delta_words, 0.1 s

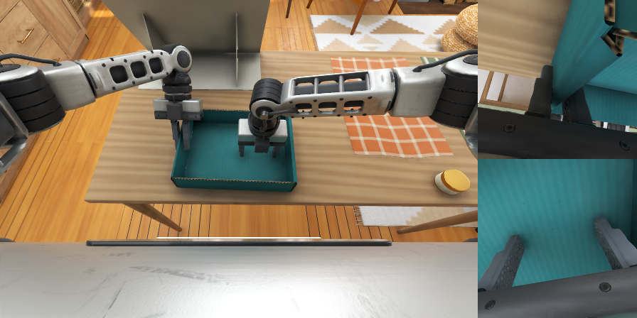R 54 509 281, 0 100 0, 100 0 -3, 79. L -152 480 288, -2 76 -64, 100 0 -4, 12. Base. Head 0 63. Camera 524, 0 89 46, 100 0 0

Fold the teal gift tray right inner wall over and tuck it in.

R right 1 down 16 tipaway 0 open 1 L down 4 away 1 tipaway 0 close 3 B500500500 E501500
